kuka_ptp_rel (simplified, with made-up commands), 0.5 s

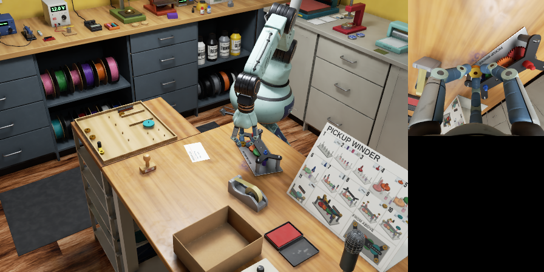R joints 84 43 77 11 60 -154, 41 -594 917, -1 2 -100, 43 90 1, 20, tips 0 -19 146, 15 9 146, -16 9 146. Torso joints 233. Base. Camera 527 -1807 1824, -40 73 -56, 88 48 1

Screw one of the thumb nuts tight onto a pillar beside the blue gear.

PTP_REL {A1 -4.95, A2 3.36, A3 -6.70, A4 -0.24, A5 2.81, A6 -1.54}
GRIP(5.1)
